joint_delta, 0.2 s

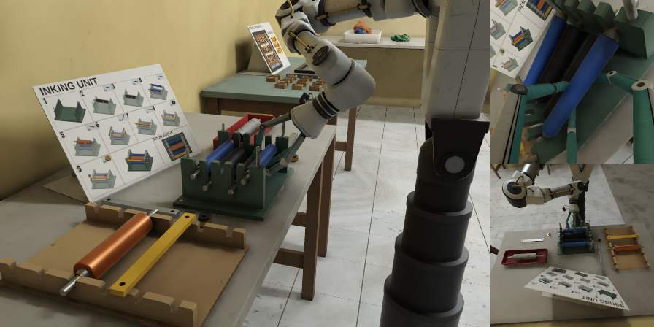R joints 81 33 -114 144 -160 104 117, 401 -107 79, 71 -6 -70, -70 4 -71, 47, tips 0 -11 199, 34 20 199, -34 19 199. Torso joints 368. Camera 179 836 457, 24 -90 -37, -97 -26 0

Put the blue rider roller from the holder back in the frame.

R501501501501502500499543t500489498i524514500m476514500
